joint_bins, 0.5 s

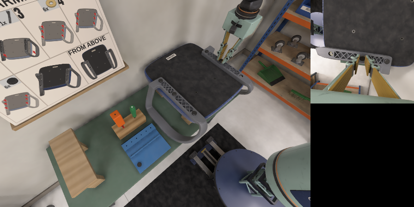R joints 105 42 115 0 23 75, -155 -666 260, 0 0 -100, -1 -100 0, 22. Torso joints 155. Base. Camera 544 -409 841, -31 -39 -87, -78 63 -1

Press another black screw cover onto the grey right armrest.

128 131 128 128 126 128 20 128 128 128 128
